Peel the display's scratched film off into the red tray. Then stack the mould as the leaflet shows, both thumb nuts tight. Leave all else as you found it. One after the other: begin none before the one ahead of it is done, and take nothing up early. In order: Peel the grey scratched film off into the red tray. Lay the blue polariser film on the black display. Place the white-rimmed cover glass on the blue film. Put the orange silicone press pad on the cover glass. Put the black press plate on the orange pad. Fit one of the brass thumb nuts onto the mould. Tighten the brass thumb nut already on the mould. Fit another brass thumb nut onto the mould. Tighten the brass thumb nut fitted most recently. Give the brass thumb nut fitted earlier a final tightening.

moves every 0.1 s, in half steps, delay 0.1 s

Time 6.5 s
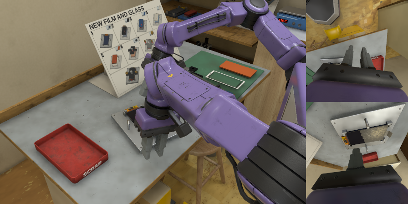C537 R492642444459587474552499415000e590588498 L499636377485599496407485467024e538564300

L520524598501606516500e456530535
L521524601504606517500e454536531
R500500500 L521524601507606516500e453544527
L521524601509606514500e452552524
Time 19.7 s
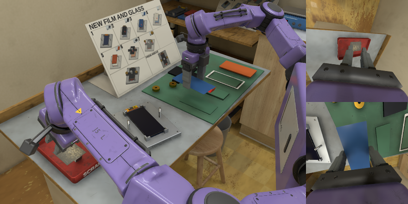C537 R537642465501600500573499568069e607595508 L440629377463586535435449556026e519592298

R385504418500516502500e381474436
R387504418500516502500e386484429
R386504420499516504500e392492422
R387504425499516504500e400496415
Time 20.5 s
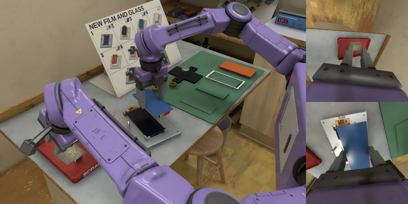C537 R499644438501600500584499554069e569590482 L440629377463586535435449556026e519592298

R486538491
hold
R500508502500502502500
R500502500
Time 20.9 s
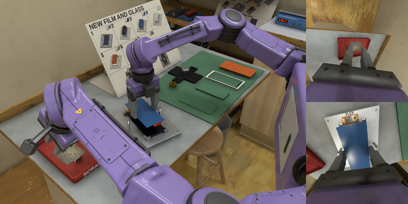C537 R495651435501600500585499552069e565593478 L440629377463586535435449556026e519592298

L500500498
hold
R502508500
R502524500
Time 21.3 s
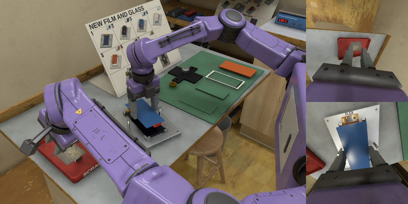C537 R495651435500600500586500551069e565593478 L440629377463586535435449556026e519592298

R502536498
R502540498
R502534498
R502526500
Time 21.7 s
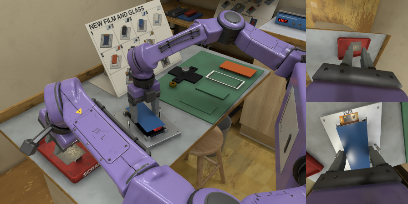C537 R495656435500600500586500551069e565595479 L440629377463586535435449556026e519592298

R502516500
hold
hold
hold
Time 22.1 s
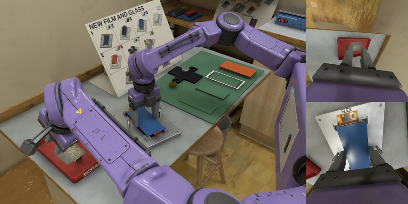C537 R495660435500600500586500551069e564596479 L440629377463586535435449556026e519592298

R500500500502500500509
hold
hold
hold
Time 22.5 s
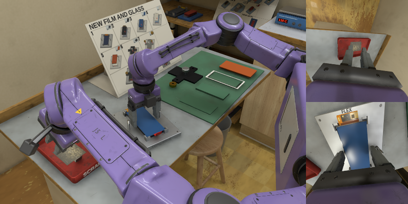C537 R495660435500600501586500551078e564596479 L440629377463586535435449556026e519592298

R500496500
R498478500e502498500
R500452500
R509424508
R522408519500498500500
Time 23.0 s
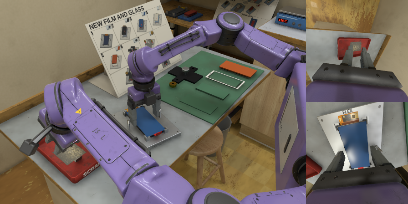C537 R495656435500600501586500551078e564595479 L440629377463586535435449556026e519592298

R550426541500494500500e550468543
R576458563498490500500
R595488580498490500500
R604502586500488500505
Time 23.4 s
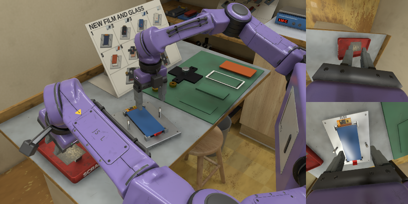C537 R502644440499600501584500554078e572589485 L440629377463586535435449556026e519592298

R605510584500488498500
R604512579500488498500e603526573
R604514579501488496500e604534567
R603512583500488498500e610540558
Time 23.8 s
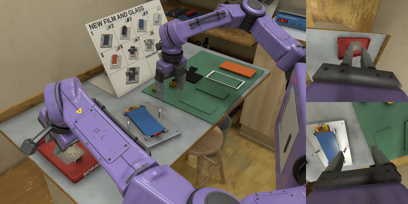C537 R519645455499600500581501559083e589591500 L440629377463586535435449556026e519592298

R604514586500488498500e616544549
R606514586500490498500
R608512587500490498500
R606510586500488498500
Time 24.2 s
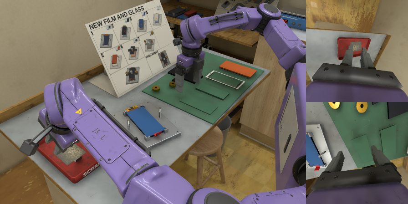C537 R537647470499600500576501565083e610599509 L440629377463586535435449556026e519592298

R604510586500488498500
R602510585501488496500
R603512583501488496500
R601512581501488496500
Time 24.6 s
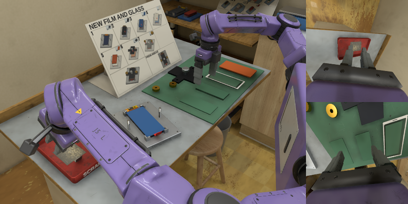C537 R555648485498600500572501570083e631610512 L440629377463586535435449556026e519592298

R601512581500488498500
R596510578500490498500e590566464
R580508566500492498500
R561506550502494498500
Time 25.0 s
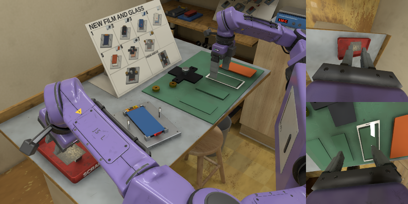C537 R571650499499600499567501574083e649624507 L440629377463586535435449556026e519592298

R535504530
hold
hold
R502500502500500498500
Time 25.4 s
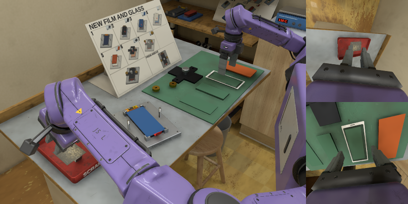C537 R579651505499600500565501576083e656628504 L440629377463586535435449556026e519592298

hold
hold
hold
R498518498
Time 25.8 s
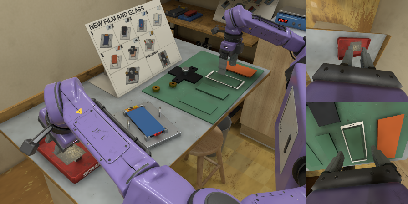C537 R579651506500600500565500576083e656628504 L440629377463586535435449556026e519592298

R497536495
R497548495
R498550498500498500500
R498546500
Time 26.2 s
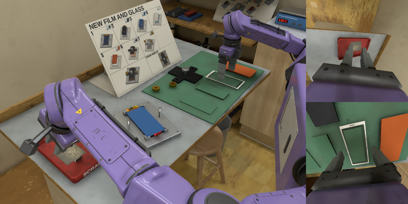C537 R579657505500600500565500576083e656630503 L440629377463586535435449556026e519592298

R498536500
R500524500
hold
hold
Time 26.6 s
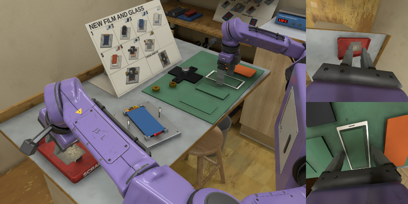C537 R579663505500600500564500577083e657633502 L440629377463586535435449556026e519592298

hold
hold
R500498500500500500486
hold
hold
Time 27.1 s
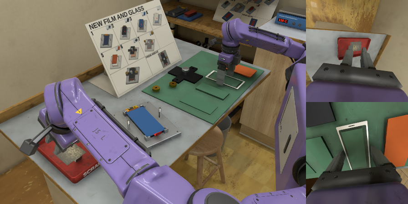C537 R579663505500600500564500577071e658633502 L440629377463586535435449556026e519592298

hold
R498486500
R498462500
R493432496
R486408489500502500500
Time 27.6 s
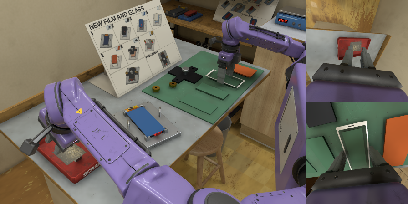C537 R579660505500600500564500577071e657632502 L440629377463586535435449556026e519592298

R465408470500504500500
R440428448500508500500
R415456429500510500500
R399480417500510500500
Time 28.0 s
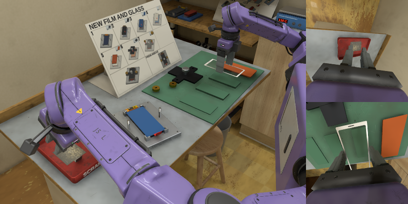C537 R574646501499600500566500575071e650623507 L440629377463586535435449556026e519592298

R392494411500512500500
R390498411500512500500
R390500411500512502500
R388500411500512502500
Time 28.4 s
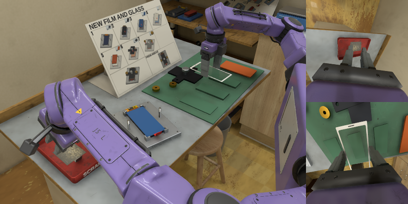C537 R556643486501600501571499570071e631610512 L440629377463586535435449556026e519592298

R388502411500512502500
R392500413500512502500
R394500414499512504500
R394498414499512504500
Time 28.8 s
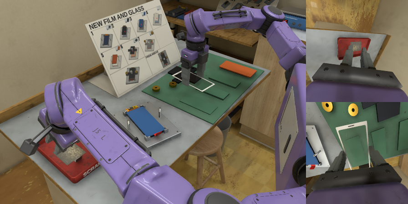C537 R537643471501600501576498565071e608599509 L440629377463586535435449556026e519592298

R392500413499512504500
R390500413500512502500e385476435
R390500411500512502500e389484427
R393500410500512502500e393490418
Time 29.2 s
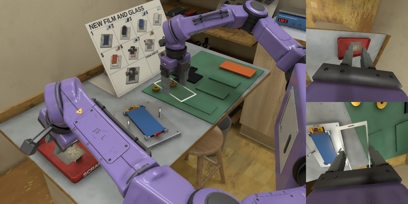C537 R519643456501600501580499560071e588592499 L440629377463586535435449556026e519592298

R398506413499512504500e404496414
R405518420499512504500e414506416
R423534439e433518432
R449546462500506502500
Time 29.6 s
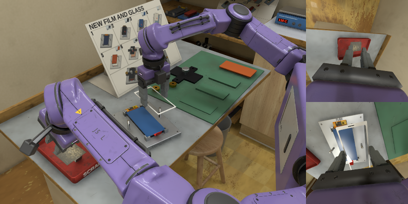C537 R501644440501600500584499554071e570591484 L440629377463586535435449556026e519592298

R475544484
R490528498
hold
R500504502
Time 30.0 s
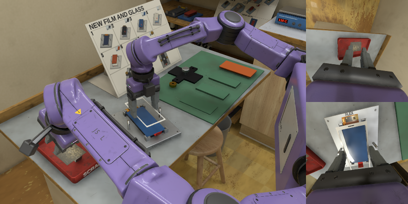C537 R495650435501600500586499552071e565594479 L440629377463586535435449556026e519592298

hold
hold
R500518500
R500534498
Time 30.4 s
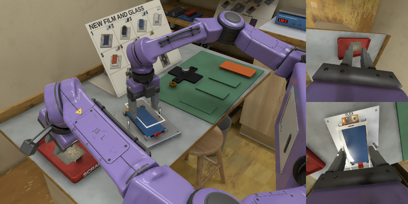C537 R494651435500600500586500552071e565595479 L440629377463586535435449556026e519592298

R500544500
R500540500
R502530500
R502522500
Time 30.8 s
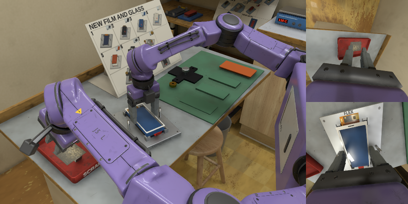C537 R494657435500600500586500552071e564597479 L440629377463586535435449556026e519592298

hold
R500504500
hold
hold
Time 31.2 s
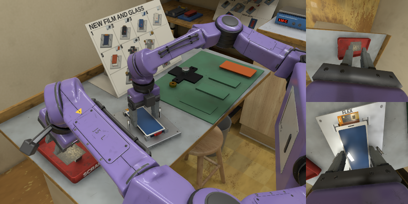C537 R495660435500600500586500552071e564598480 L440629377463586535435449556026e519592298

R500502500500500502508
hold
hold
R500498500500500500500
R500486498e500500500
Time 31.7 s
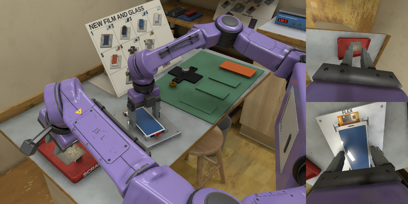C537 R495660435499600500586500552079e564598480 L440629377463586535435449556026e519592298

R500462498e501490496
R505434505e508474500
R513408515500498500500e520458504
R536414532500496500500e537458526
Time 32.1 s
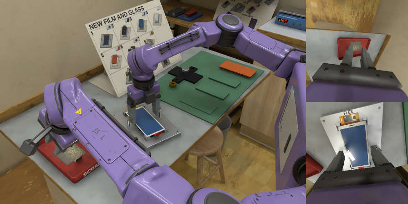C537 R495655435500600500586500552079e564597480 L440629377463586535435449556026e519592298

R566444555500494500500e561474558
R588478574500492500500e581492581
R602496587500492498500e595504590
R607504590500490498504e602512585
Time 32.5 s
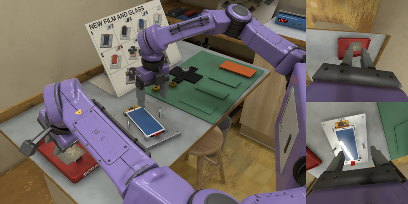C537 R504644443499600500584501554079e574591488 L440629377463586535435449556026e519592298

R607504590500490498500e610518579
R610506589500490498500e614524569
R609506591500490498500e620532560
R607510592500490498500e622538553
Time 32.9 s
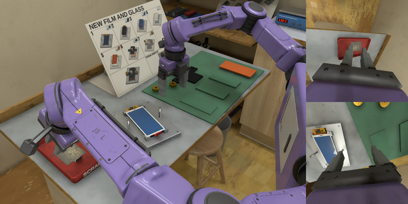C537 R522644459498600500581501559083e592594502 L440629377463586535435449556026e519592298

R605512594501490496500e622544542
R603512594501490496500e622550532
R605510592501492496500
R605508592500492498500
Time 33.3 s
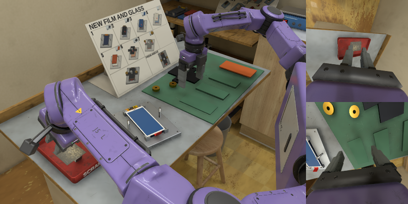C537 R540645475499600500577501563083e614602511 L440629377463586535435449556026e519592298

R607508590500490498500
R607510590500490498500
R607510590500490498500
R605510590500490498500
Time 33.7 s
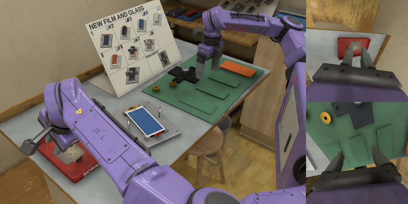C537 R557647491498600500574501568083e635612511 L440629377463586535435449556026e519592298

R605512590501490496500
R604512590501490496500
R604512590500490498500
R600510589500492498500e573528454
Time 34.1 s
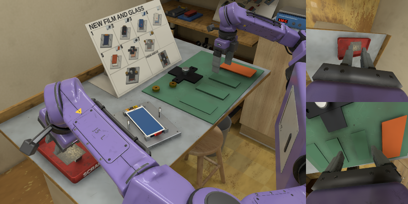C537 R575648506499600500570501572083e652624506 L440629377463586535435449556026e519592298

R596510588500492498500e566508457
R586508578503492497500e557494463
R571506562e543494470
R548504543502496498500e529494480
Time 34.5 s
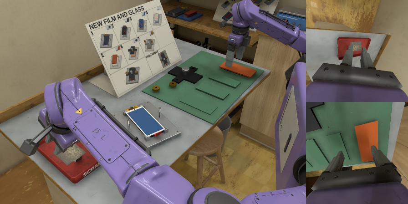C537 R591650521499600499566501575083e664628498 L440629377463586535435449556026e519592298

R528502524
hold
hold
hold
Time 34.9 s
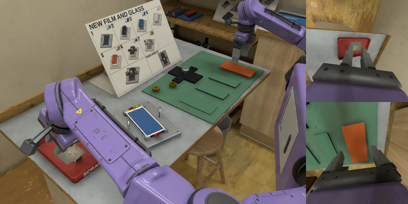C537 R598650527499600500564500576083e668628496 L440629377463586535435449556026e519592298

hold
R501516496
R501534496e506506491
R501546494e509512488
R501548496500498500500
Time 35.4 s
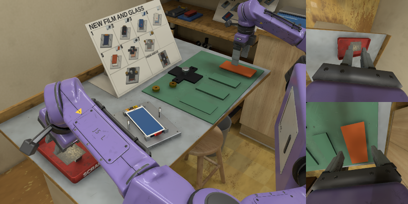C537 R598653526500600500565500576083e668628495 L440629377463586535435449556026e519592298

R500544498
R500536498
R500524500
hold
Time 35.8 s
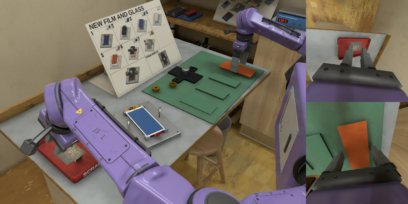C537 R598660526500600500564500577083e670631493 L440629377463586535435449556026e519592298

hold
hold
R500500500500500500484
hold
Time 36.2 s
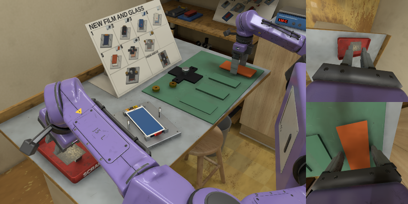C537 R598662526500600500564500577083e670632493 L440629377463586535435449556026e519592298

hold
hold
R500494498
R500476498500500500496
R498450498
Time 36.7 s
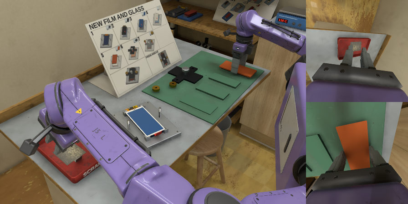C537 R598661526500600500564500577071e670632493 L440629377463586535435449556026e519592298

R491424492500502500500
R481408482
R457418460500504500500
R435442441498506500500
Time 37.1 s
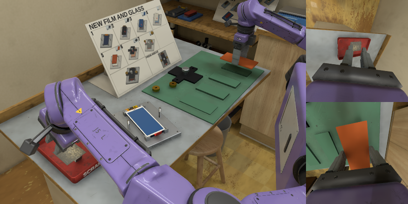C537 R596649524499600501565500576070e669626495 L440629377463586535435449556026e519592298

R414470424498508500500
R403488416498508500500
R400498413500508500500
R400502413500508500500
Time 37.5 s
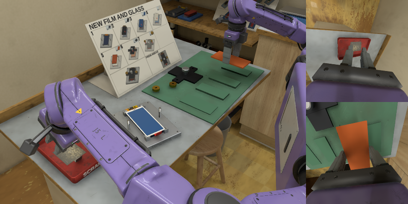C537 R582643511500600500568500573070e660619502 L440629377463586535435449556026e519592298

R400500413500510502500
R400498411500510502500
R400498413500510502500
R401498416500508502500
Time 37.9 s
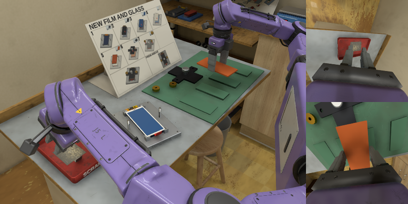C537 R565643496500600500572500569070e644615509 L440629377463586535435449556026e519592298

R401498416500508502500
R401496416500510502500
R400498413500510502500
R400500413500510502500e372486487
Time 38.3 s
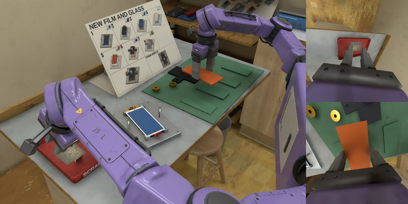C537 R548643482500600500576500565070e623612513 L440629377463586535435449556026e519592298

R398502411500510502500e372490477
R398502411500510502500e374490467
R396502410502508502500e376486457
R398500411502508502500e382486448
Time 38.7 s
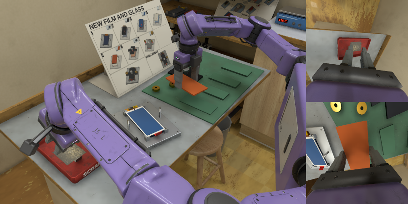C537 R530643466501600500579500561070e601609509 L440629377463586535435449556026e519592298

R398502411502508502500e386488439
R400502411500510502500e394490432
R398500413500510502500e400490423
R400502415500510502500e407492417
